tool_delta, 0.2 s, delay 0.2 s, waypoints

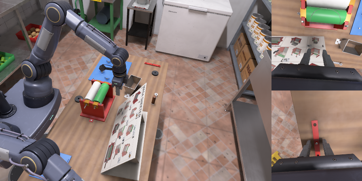R -16 918 65, 0 100 0, 22 0 98, 36. L -31 718 655, 0 100 0, 23 0 97, 36. Base. Camera 933, 6 73 68, 100 -8 0

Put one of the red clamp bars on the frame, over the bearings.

R500500502 L500500500500500499500 B500500500
